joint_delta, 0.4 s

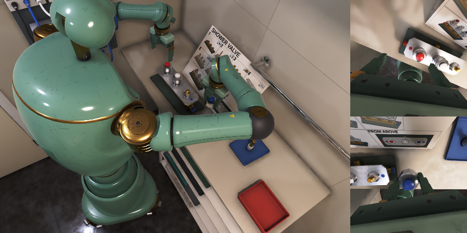R joints 107 46 -109 109 -114 91 -145, 461 -213 957, 0 0 -100, 0 -100 0, 47. L joints 82 31 -71 99 125 -129 111, 490 135 984, 0 0 -100, 0 -100 0, 110. Torso joints 321. Base. Camera -110 -510 1762, 42 36 -84, 71 -70 6

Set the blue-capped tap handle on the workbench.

R482587466490482465424490 B500500500
